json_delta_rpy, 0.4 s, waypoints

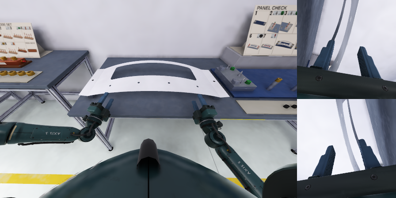R 485 -264 103, 99 5 10, 9 18 -98, 46. L 503 222 101, 96 -25 14, -9 21 97, 46. Base. Head 0 46. Camera 110 0 493, 70 0 -72, 0 -100 0

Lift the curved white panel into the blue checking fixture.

{"right": {"position": {"x": 17.6, "y": 0.4, "z": 1.8}, "rotation": {"roll": -0.6, "pitch": 0.0, "yaw": 0.5}, "grip": 0.34}, "left": {"position": {"x": 17.5, "y": -3.4, "z": 1.9}, "grip": 0.34}, "base": {"forward": -0.1, "left": 0.2, "turn_left": 0.0}}
